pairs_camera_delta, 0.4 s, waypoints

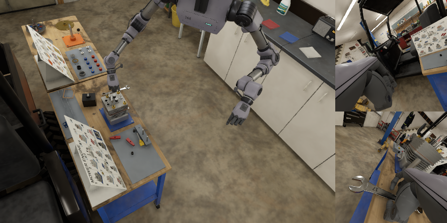R -371 -150 1689, -6 66 74, 31 72 -62, 15, tips 16 26 108, 23 67 110, 5 43 74, -11 40 66, -27 38 60. L 330 64 1246, -34 75 57, 44 -41 80, 0, tips 21 -44 80, 20 -47 125, 5 -44 74, -11 -40 66, -27 -37 60. Base. Camera 1256, 9 -61 -78

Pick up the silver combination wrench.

R: position x=-1 y=+2 z=+3 rotation rx=+0.0 ry=-0.1 rz=+0.0 grip=-5 thumb thumb_x=+0 thumb_y=+4 thumb_z=+0 index index_x=+0 index_y=-4 index_z=+0 middle middle_x=+0 middle_y=+0 middle_z=-1 ring ring_x=+0 ring_y=+0 ring_z=+0 little little_x=+0 little_y=+1 little_z=+0 | L: position x=+0 y=+0 z=+0 thumb thumb_x=+0 thumb_y=-1 thumb_z=+0 index index_x=+0 index_y=+0 index_z=+0 middle middle_x=+0 middle_y=+0 middle_z=+0 ring ring_x=+0 ring_y=+0 ring_z=+0 little little_x=+0 little_y=+0 little_z=+0 | base forward=+0 left=+0 turn_left=+0.0
